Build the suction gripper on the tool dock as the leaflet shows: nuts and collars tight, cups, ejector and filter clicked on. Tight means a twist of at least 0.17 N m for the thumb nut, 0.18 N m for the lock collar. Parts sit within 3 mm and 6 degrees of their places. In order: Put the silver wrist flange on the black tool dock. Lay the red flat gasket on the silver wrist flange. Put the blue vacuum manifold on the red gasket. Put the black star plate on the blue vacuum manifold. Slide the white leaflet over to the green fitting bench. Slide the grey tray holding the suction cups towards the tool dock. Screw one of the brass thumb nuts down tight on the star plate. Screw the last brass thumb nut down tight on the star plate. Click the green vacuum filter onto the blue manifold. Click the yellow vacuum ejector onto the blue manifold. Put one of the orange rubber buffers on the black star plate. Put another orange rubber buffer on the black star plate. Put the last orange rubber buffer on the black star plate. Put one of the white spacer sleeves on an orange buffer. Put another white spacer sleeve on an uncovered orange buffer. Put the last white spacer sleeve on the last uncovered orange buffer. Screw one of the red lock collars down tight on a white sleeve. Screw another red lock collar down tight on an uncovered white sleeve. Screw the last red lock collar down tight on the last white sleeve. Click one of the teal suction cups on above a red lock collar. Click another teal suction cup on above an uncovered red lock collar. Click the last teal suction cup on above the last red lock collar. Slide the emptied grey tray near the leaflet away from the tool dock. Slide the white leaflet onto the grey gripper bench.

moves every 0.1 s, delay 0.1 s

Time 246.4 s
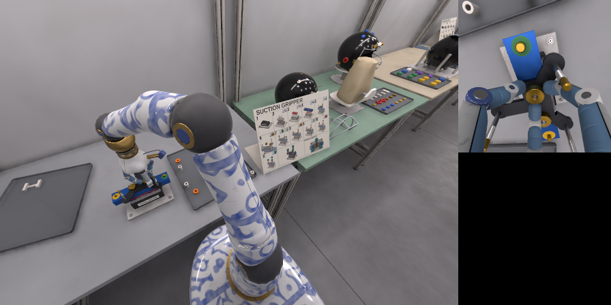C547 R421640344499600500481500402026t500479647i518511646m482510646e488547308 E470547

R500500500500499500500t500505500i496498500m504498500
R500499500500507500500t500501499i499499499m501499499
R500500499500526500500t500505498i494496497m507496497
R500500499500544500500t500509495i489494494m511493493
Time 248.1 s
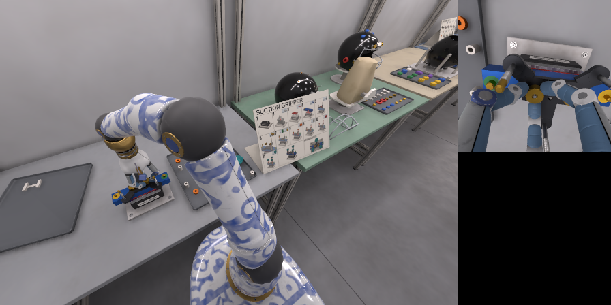C547 R422640343500600501401500485020t500482647i516508646m484509647e486546303 E470547

R500500500500455500500t500498500i502501500m498501500
R500500500500447500500t500497500i503501500m498501500
R500500500500446500500
R500500500500445500500i501501500
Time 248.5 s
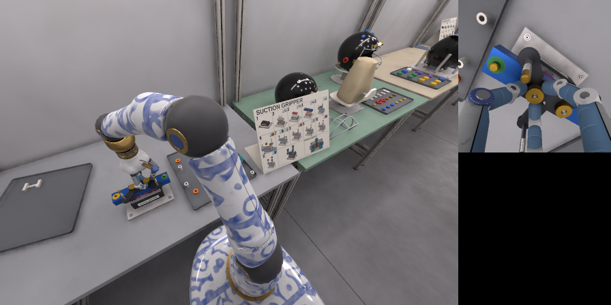C547 R421640343499600501425500433025t500480647i518509646m482510647e487547306 E470547

R501500500500448500500t500504500i497500500m503498500
R500500500500468500500t500504500i496499500m505497500
R500500500500489500500t500501500i496498500
R500500500500499500500i496498500m505497500
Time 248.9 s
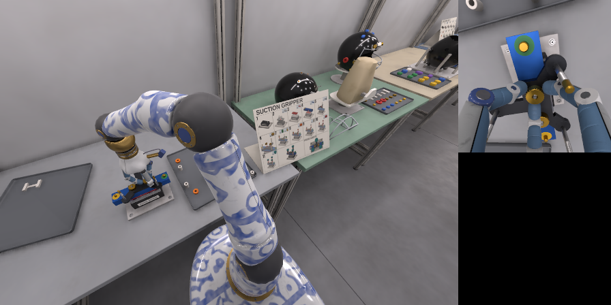C547 R421640344499600501484500401023t500481647i517510646m483509647e489547308 E470547

R501500500500506500500i496498500m501500500
R500500500500526500500i495498500
R500500500500545500500i495497499
R500500500500554500500t500504499i496498498m505497498
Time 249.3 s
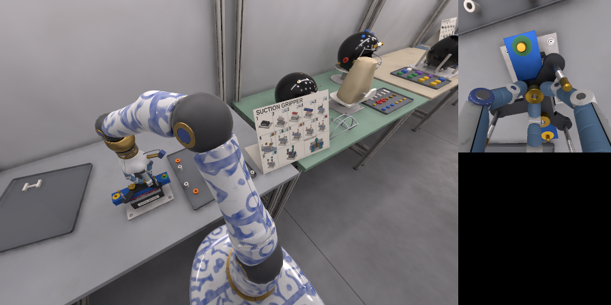C547 R421640343499600501460500408019t500480647i514508647m486508647e488547307 E470547

R500500500500555500500t500508497i492495495m511494495
R500500501500555500500t500512495i487493493m515491492
R500500500500550500500t500508496i490495494m511493494
R501499500500533500500t500502500i497499499m503497499
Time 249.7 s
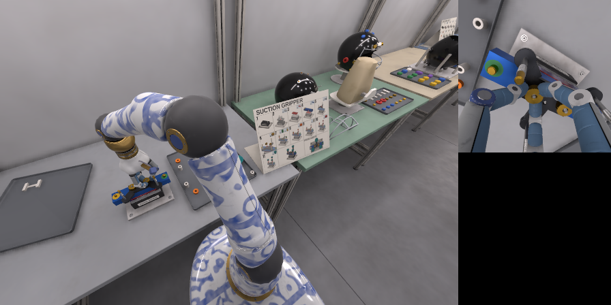C547 R422640343500600501410500457015t500483646i513506646m488509647e487547305 E470547

R500499500500513500500t500498500i500501500m498500500
R500499500500501500500t500497500i501502500m497500500
R501500500500492500500t500497500i502502500m497501500
R501500500500473500500t500497500i502502500m497501500
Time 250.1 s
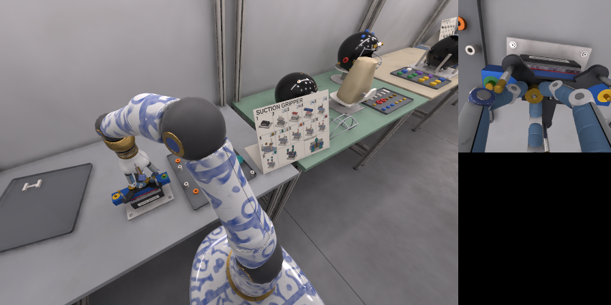C547 R422640343500600501401500485018t500480647i514506646m486509647e486546304 E470547

R500500500500455500500t500496500i504502500m496502500e501500502
R499500500500447500500t500498500i504503500m496502500
R499499500500445500500i504503500
R501499500500445500500t500501500
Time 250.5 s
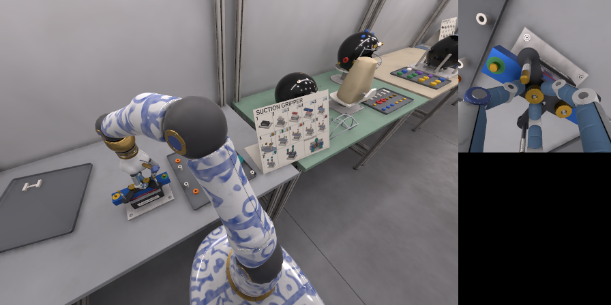C547 R421640343499600501425500434026t500477647i517509646m482511647e487547305 E470547

R501500500500449500500t500503500i498499500m503497499
R500500500500467500500t500505500i496498500m505496499
Rt500505500m505497500
R500500500500500500500t500505500i496498500m504498500
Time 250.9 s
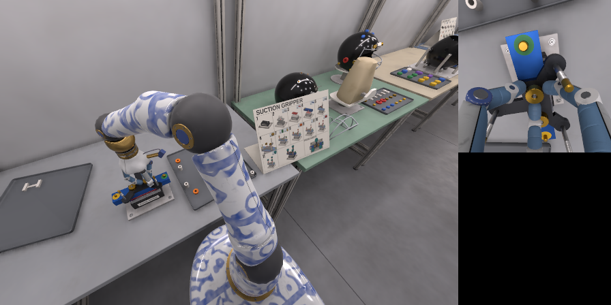C547 R421640343499600500485500401024t500479647i517510646m483510646e488547308 E470547

R500500500500506500500t500503500i500501500m500501500
R500500500500525500500t500504498i495497497m506497497
R500500500500545500500t500507496i489494494m511493494
R500500499500553500500t500510495i485492492m514490492
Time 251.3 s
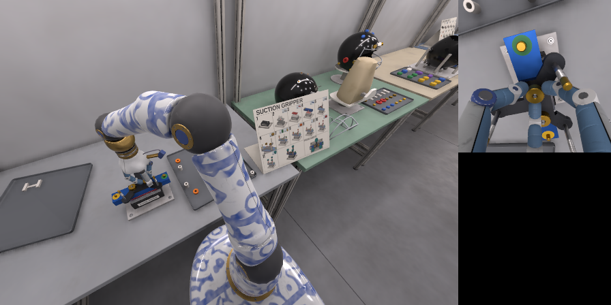C547 R421640344499600501469500405021t500482647i517509647m485510647e488547307 E470547

R501500499500555500500t500510495m513491493
R501500499500555500500m512492493
R500500500500552500500t500508496i490495495m509494495
R500499500500534500500t500502499i497498498m503498498
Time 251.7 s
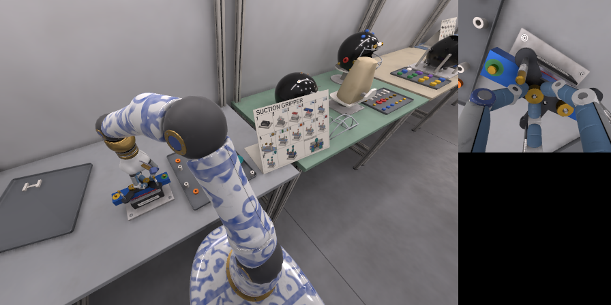C547 R422640343500600501410500457018t500483646i515509646m486508646e486546304 E470547

R500499500500513500500t500499500i501500500m500501500
R501500500500501500500t500499500i501500500m499501500
R501500500500493500500t500498500i501501500m499501500
R500499500500473500500t500497500i502501500m498501500
